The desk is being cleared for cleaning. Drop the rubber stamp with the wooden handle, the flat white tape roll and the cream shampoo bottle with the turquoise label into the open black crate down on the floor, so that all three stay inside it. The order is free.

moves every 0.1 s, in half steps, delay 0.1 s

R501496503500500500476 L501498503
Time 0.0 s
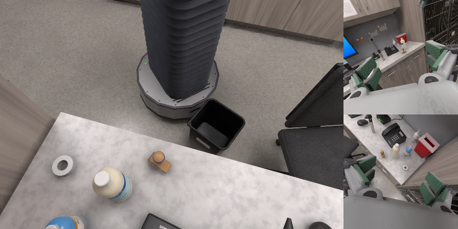C564 R438536332519573434404499471112e375529450 L594572391428507431431502572112e610633502

R505502498500502500500
R514512488502504501500
R526530469504506502500
R538548451506510502500
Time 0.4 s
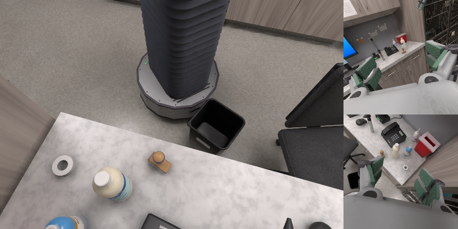C564 R440539330517574435404499473088e375528448 L594571391428507431431502572112e610633502

R545560439508512501500
R545564434508510501500
R542564435506508502500
R542566435504508502500e514536393
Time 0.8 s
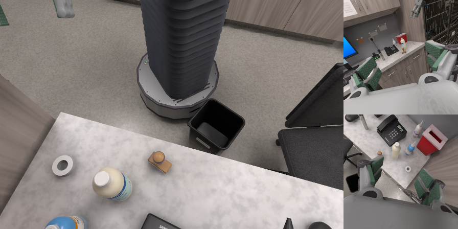C564 R450553315511578439402499481088e377524429 L595572390428507431431502572112e610633502

R539564436503506499500
R536564435503504499500
R531564435
R529564436500498500500
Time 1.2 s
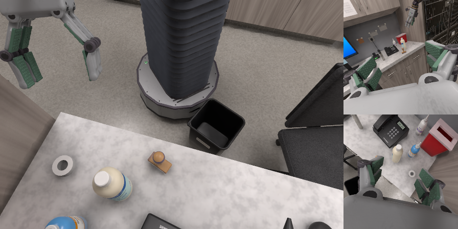C564 R458568300509580441401500485088e381534407 L594572391428507431431502572112e610633503

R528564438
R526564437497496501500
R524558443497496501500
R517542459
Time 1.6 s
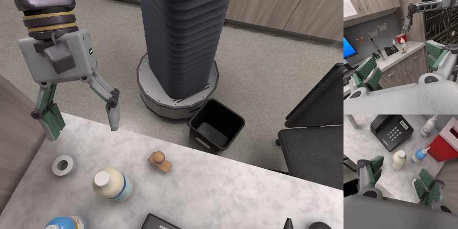C564 R464583285511581442402500482088e387554392 L594572390428507431431502572112e610633503

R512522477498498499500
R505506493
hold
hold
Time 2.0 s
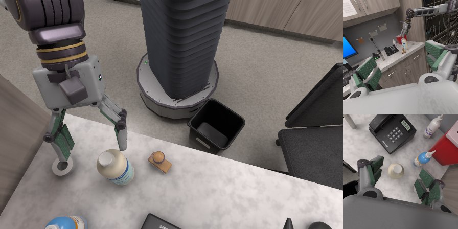C564 R466588280511580441402500481088e392562387 L595572390428507431431502572112e609633503

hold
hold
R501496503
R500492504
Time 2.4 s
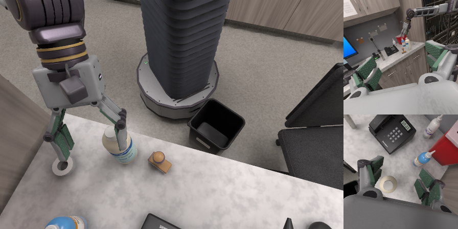C564 R466588280511580441402500481088e392562387 L595572390428507431431502572112e609633503

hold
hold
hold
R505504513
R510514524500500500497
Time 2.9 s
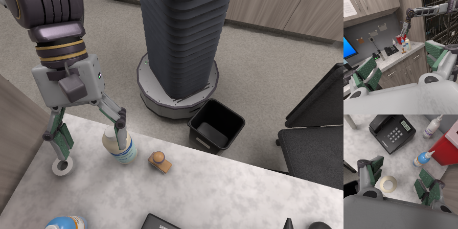C564 R466587281511580441402500481088e392562387 L594572391428507431431502572112e609633503

R514534538499500502497
R516554546
R512572533498500499500
R508580516
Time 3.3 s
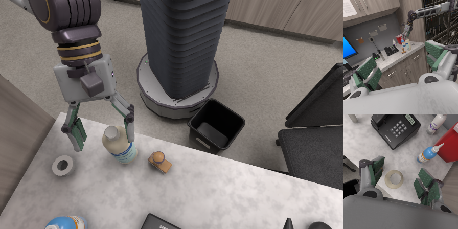C564 R469596288511580441402499481085e389557391 L595572391428507431431502572112e609633503

R507570505500498500500
R503554497
R502536496
R501520498
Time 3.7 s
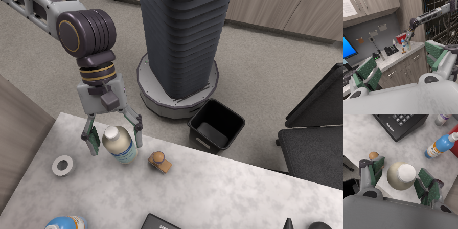C564 R470612289511580441402500481085e389560391 L594572390428507431431502572112e610633503

R502508501
R501500503
hold
R498496504500500500460
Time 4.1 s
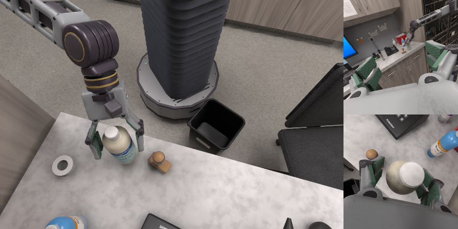C564 R470615288511580441402500481085e389561390 L594572391428507431431502572112e609633503

R501496503500500500460
R501496503498500499460
R501496503498500499460
R500496504500500500490
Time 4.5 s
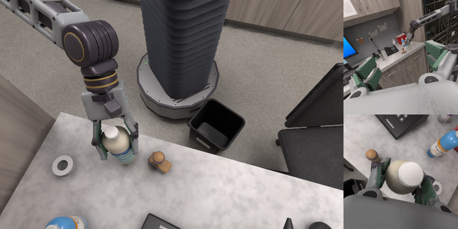C564 R470615288512580440402500481059e389561390 L594572390428507431431502572112e609633503

R501496503500500500490
R501494503500500500490
R501486503
R501474503
R500454504
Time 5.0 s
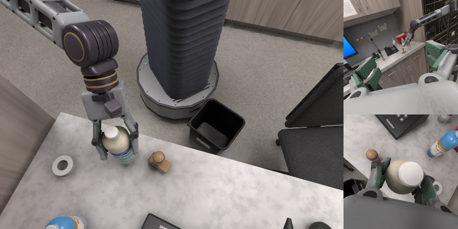C564 R470615288511580441402500481059e389561390 L594572390428507431431502572112e609633503

R500442504
R500448504
R500464504
R501480503
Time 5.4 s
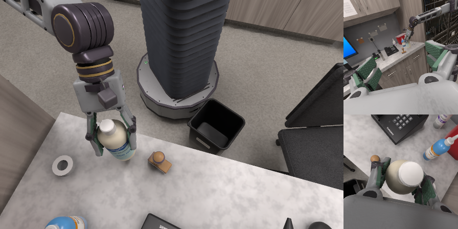C564 R470606288511580441402500481059e389559391 L595572391428507431431502572112e609633503

hold
hold
hold
hold
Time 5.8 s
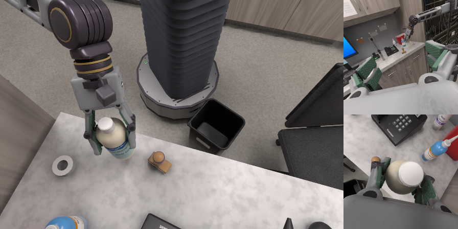C564 R470604288512580441402500481059e389559391 L594572390428507431431502572112e609633503

hold
R500492504
hold
hold
R500494504
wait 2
R513492516500498500500
R528492531502494501500
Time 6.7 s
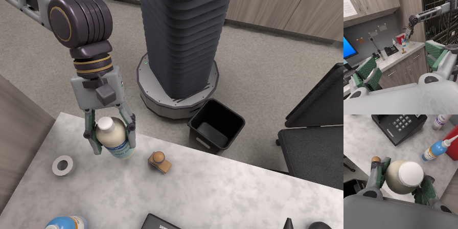C564 R470604288512580441402500481059e389559391 L594572390428507431431502572112e609633503

R551494549502488501500
R572500562502482501500
R581510570502478501500
R583518571502478501500
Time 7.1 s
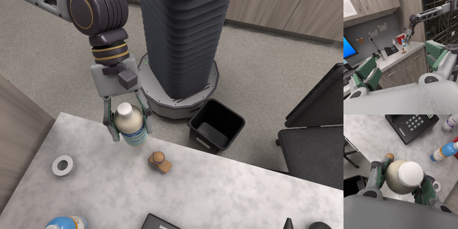C564 R481604297516580443404500472059e389561390 L594572390428507431431502572112e609633503

R580528568504478502500
R580538563503478499500e525548482
R579546561503478499500e527548483
R575552559502478501500
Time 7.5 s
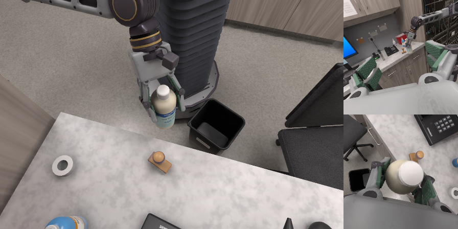C564 R499611312525581448410500456059e394569386 L595572390428507431431502572112e610633503

R571556558500478500500
R568562554500478500500
R567566552502480501500
R565570551502480501500
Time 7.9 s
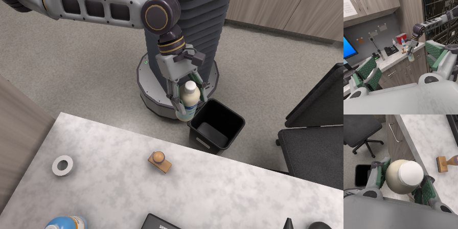C564 R515625324533582453419499442059e400581384 L595572390428507431431502572112e609633503

R561572547501482498500
R559574546501482498500
R557576545500482500500
R556580543500482500500
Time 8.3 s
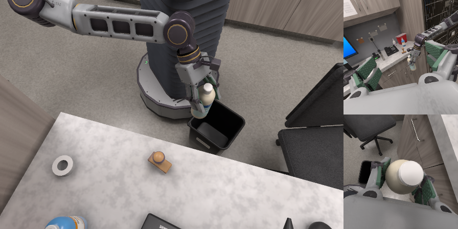C564 R529642334539582459428500431059e409594384 L595572390428507431431502572112e609633503

R553582539502484501500
R550582540502484501500
R549584540500484500500e543542507
R547584537500486500500e543538507
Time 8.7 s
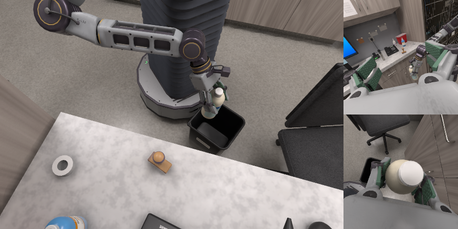C564 R542661343544583465437500422059e418606386 L595572391428507431431502572112e609633503

R546586536500486500500e546538508
R544588535500486500500
R542588535500486500500
R541588532502488501500
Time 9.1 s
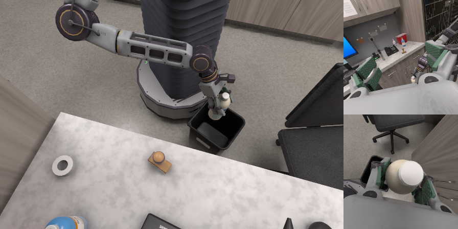C564 R553682350547583469446499416059e428615388 L595572391428507431431502572112e610633503

R539590531502488501500
R536590532500488500500
R535592532500490500500
R531594530500490500500
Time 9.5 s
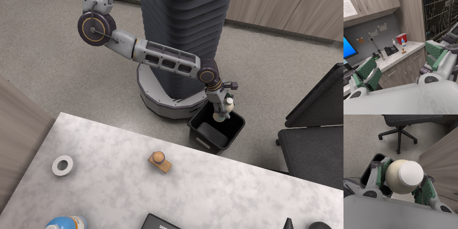C564 R563703357550583475455500411059e440623392 L595572391428507431431502572112e610633503

R529594529500490500500
R525592528500492500500e569518516
R522590526502492501500
R518584520500494500500
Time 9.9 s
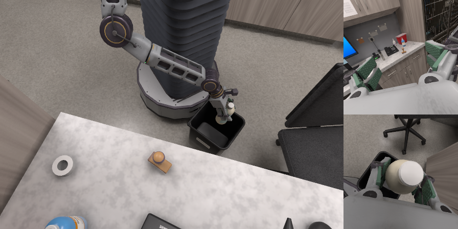C564 R571725364552583479462500407059e454628397 L595572391428507431431502572112e610633503

R511574515499496502500
R505564515499496502500
R502558512
R500552511502498501500
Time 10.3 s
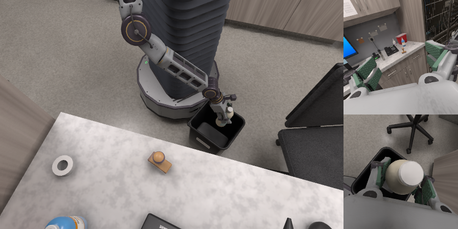C564 R575743368552583481467500406059e470630402 L595572391428507431431502572112e609633503

R497540507
R494524500
hold
R496496498498500499500
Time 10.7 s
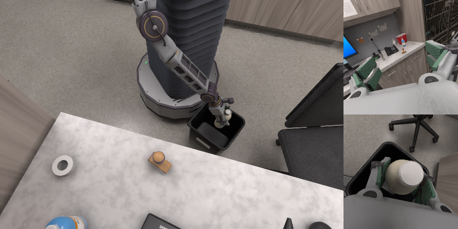C564 R575753370553583483468500405059e483629405 L595572391428507431431502572112e609633503

hold
R497494503500500500500
hold
hold
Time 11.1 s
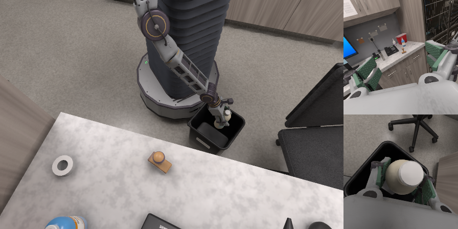C564 R575754370553583482468500405059e483629406 L595572391428507431431502572112e609633503

hold
hold
R496494498
hold
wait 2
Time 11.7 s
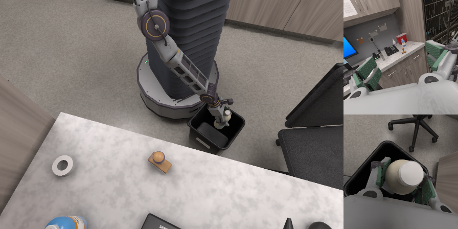C564 R575754370553583482468500405059e483629405 L595572391428507431431502572112e609633503

R497498503e502504496 L497500503
R497508503e498514495 L497512503e502516496
R497524501e499530497 L497528501e502532496
R499538502e511538500 L498540499e501540498
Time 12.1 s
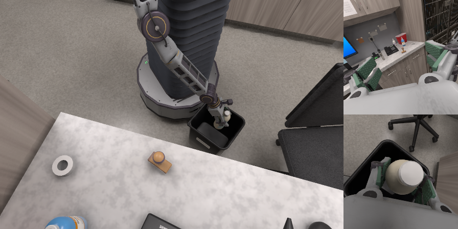C564 R575756370553583482468500405059e483630405 L595574391428507431431502572112e609634503

R499546502e523536503 L497546501e497542501
R500540500e519534501 L497542503e498542499
R498534499e503538497 L497536503e502540496
R498532499e499540497 L496534500e504538495
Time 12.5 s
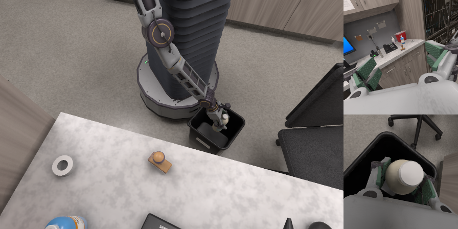C564 R575767370553583482468500405059e486639406 L595585391428507431431502572112e609643504

R497534501e503538499 L496538500e502540496
R499532502e501538498 L497536501e502538496
R500530500e494540498 L499532502e502538494
R497522501e473546493 L497524501e508536490
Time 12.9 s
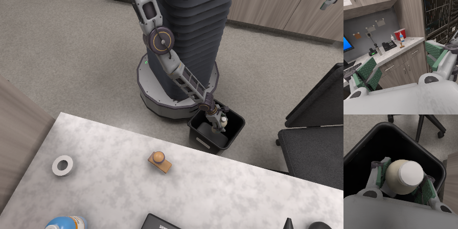C564 R575775370553583482468500405059e487647406 L595593391428507431431502572112e609652504

R497508501e477530493 L496512500e508524490
Re493508495
hold
hold
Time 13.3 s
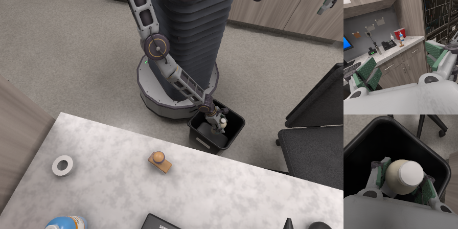C564 R575778370553583482468500405059e483654405 L595596391428507431431502572112e610657502

hold
R499496502500500500525
hold
hold
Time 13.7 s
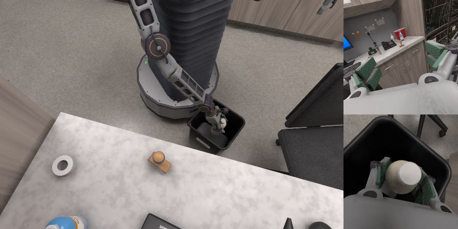C564 R575778370553583482468500405066e483653405 L595596391428507431431502572112e609657503

R495498502
hold
R499492497498500495500
R501486487496500490500
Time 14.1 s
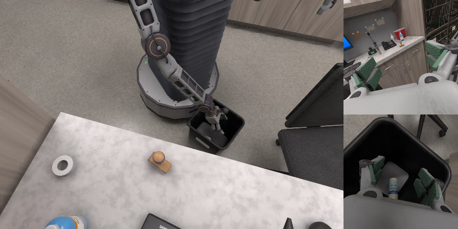C564 R575778370553583482468500405084e483653405 L595596391428507431431502572112e609657503

R499466471494502484500
R502440453492504477500 L497496501
R498424447495506481500
R498416452496506488500
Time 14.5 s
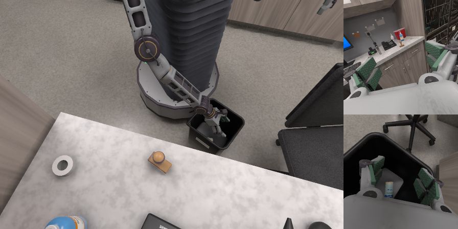C564 R575769361563574477466500406084e475655403 L595596391428507431431502572112e609657503

R495408455497506492500e429506499
R491402455499508497500e434502498
R487398458499510502500e442496493
R486398462501512503500
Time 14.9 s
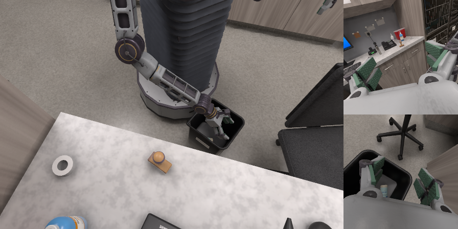C564 R574749351564572472460500408084e458656402 L595596391428507431431502572112e610657502

R483398463502512505500
R479398463504514506500
R475396466504516506500e465480475
R474398470504516506500e469476470
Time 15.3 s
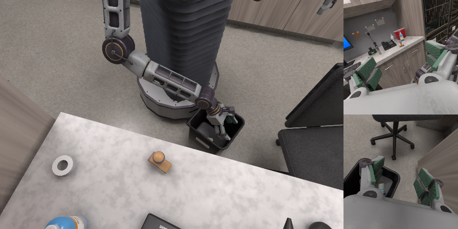C564 R569726342558575468451500413084e448654400 L595596391428507431431502572112e610657502

R471398471503518508500e476480475
R468400472505520509500
R464398472506520507500
R461400473504522506500
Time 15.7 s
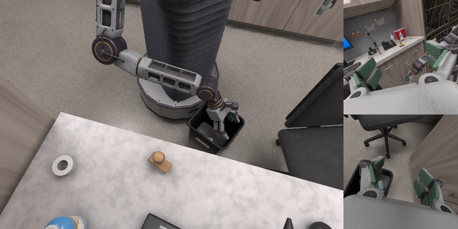C564 R562704336549579463439500421084e441649395 L595596391428507431431502572112e610657503

R456402475504524506500
R453404476506526507500
R450406475505526504500
R445406475505528504500
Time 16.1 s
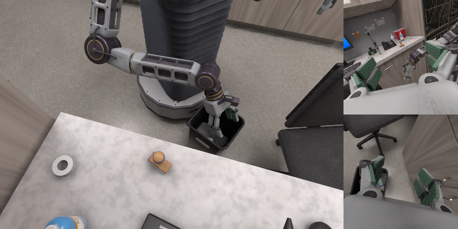C564 R552683330538582457426500433084e436645391 L595596391428507431431502572112e610657502

R440410477505530504500
R438410477503530503500
R434414477501530503500
R429418477501532503500
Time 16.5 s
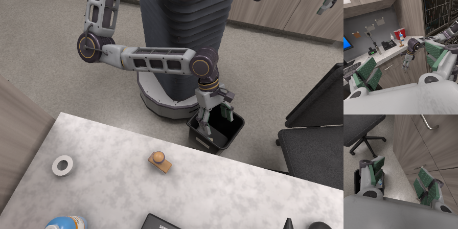C564 R539664324527584452413500451084e432641388 L595596391428507431431502572112e610657502

R426422476502534501500e470454468
R421424476502534501500e461442464
R417428474499534502500e457438469
R415432476499534502500e458440476
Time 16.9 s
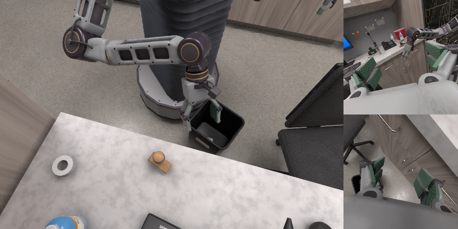C564 R522647319514584448403500474084e425632383 L595596391428507431431502572112e610657502

R411436474499532502500e453438483
R407440472497532501500e453438489
R407446472497532501500e460452498
R406450472498532499500
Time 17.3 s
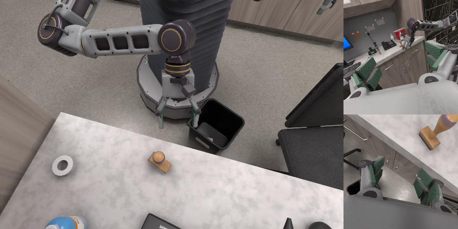C564 R502634312501583444400500498084e413618379 L595596391428507431431502572112e610657502

R404454471497532501500
R402458470499530502500
R403460468499528502500
R403464466497526501500
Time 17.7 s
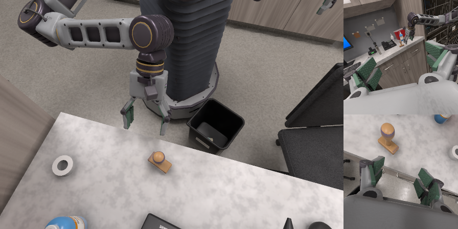C564 R481625305488582445402500521084e404609382 L595596391428507431431502572112e610657503

R402468466497526501500
R402472466499524502500
R401474461499522502500
R401476461500520500500
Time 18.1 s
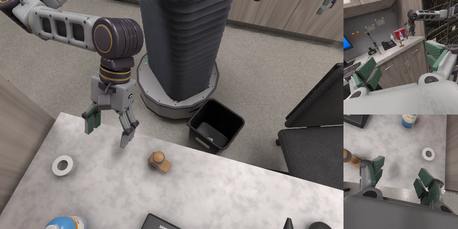C564 R459619297477582447408500539084e396599386 L594596391428507431431502572112e610657503

R405480463502518501500e485476511
R408482462502518501500e491486507
R426486469500514500500e497492501
R448488479500508500500e501496498
